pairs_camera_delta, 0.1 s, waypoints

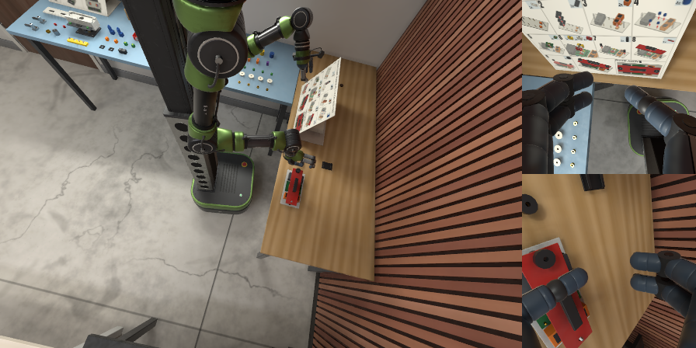R 226 -40 1059, 68 41 61, 68 -3 -73, 38, tips 0 -28 129, 12 27 131, -12 27 131. L 215 -460 1009, 34 25 91, -23 96 -17, 32, tips 0 25 146, 12 -24 147, -12 -24 147. Base. Camera 1069, 11 -39 -91

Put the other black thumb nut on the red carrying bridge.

R: position x=+19 y=-41 z=+31 rotation rx=-11.0 ry=-13.3 rz=-34.6 grip=-1 thumb thumb_x=+0 thumb_y=+0 thumb_z=+0 index index_x=+0 index_y=+0 index_z=+0 middle middle_x=+0 middle_y=+0 middle_z=+0 | L: position x=+0 y=+0 z=+0 rotation rx=-0.2 ry=+0.1 rz=+0.3 grip=+1 thumb thumb_x=+0 thumb_y=+1 thumb_z=-1 index index_x=+0 index_y=-1 index_z=-1 middle middle_x=+0 middle_y=+0 middle_z=-1 | base forward=+0 left=+0 turn_left=+0.0
